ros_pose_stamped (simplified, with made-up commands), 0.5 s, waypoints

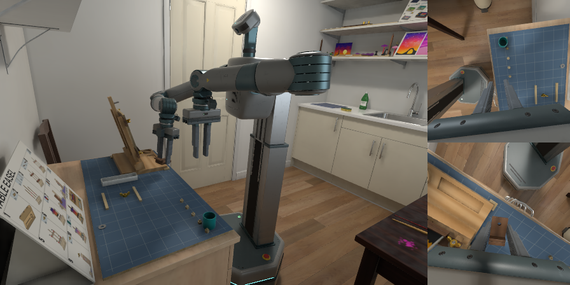R 497 94 884, 9 2 -100, -61 79 -4, 43. L 393 379 1016, -1 0 -100, 97 26 0, 30. Base. Camera 612 1163 1324, -31 -90 -31, -95 31 5
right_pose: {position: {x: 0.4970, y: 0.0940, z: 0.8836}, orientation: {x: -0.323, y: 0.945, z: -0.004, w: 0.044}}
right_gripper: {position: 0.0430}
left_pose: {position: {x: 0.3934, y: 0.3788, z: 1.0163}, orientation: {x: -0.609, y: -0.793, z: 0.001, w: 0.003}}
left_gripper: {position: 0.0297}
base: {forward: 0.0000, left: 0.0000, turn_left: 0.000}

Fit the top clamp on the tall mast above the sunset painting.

right_pose: {position: {x: 0.5371, y: 0.0539, z: 0.9651}, orientation: {x: -0.652, y: 0.723, z: -0.110, w: 0.199}}
right_gripper: {position: 0.0330}
left_pose: {position: {x: 0.3933, y: 0.3787, z: 1.0164}, orientation: {x: -0.609, y: -0.793, z: 0.001, w: 0.002}}
base: {forward: 0.0000, left: 0.0001, turn_left: 0.000}
